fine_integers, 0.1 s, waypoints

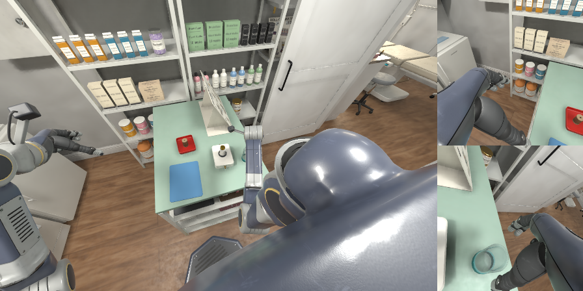R 394 -475 133, 0 0 -100, 49 -87 0, 88, tips 15 -5 125, 24 98 125, 6 98 125, -10 40 66, -21 39 60. L 560 113 411, 24 -54 -81, -93 -35 -4, 96, tips 15 12 123, 21 -106 124, 4 -106 125, -13 -107 122, -28 -104 102. Base. Head -36 52. Camera 95 -45 760, 50 -37 -79, -59 -81 0
39445,-47511,13275,-30346,-8033,55,8820,1458,-510,12450,2390,9800,12515,641,9820,12530,-978,3986,6637,-2149,3865,5998,56041,11319,41070,22274,-15610,7505,9600,1502,1196,12310,2112,-10563,12425,398,-10617,12531,-1257,-10692,12153,-2815,-10436,10223,0,0,0,-6341,9021

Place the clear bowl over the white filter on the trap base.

39336,-47493,12015,-30357,-7990,44,8273,1458,-110,12450,2390,9300,12515,641,9420,12530,-983,3984,6628,-2129,3859,6005,55959,11349,41101,22272,-15613,7525,9600,1501,1195,12310,2112,-10562,12425,398,-10616,12531,-1257,-10692,12153,-2816,-10435,10223,-12,24,0,-6333,8845
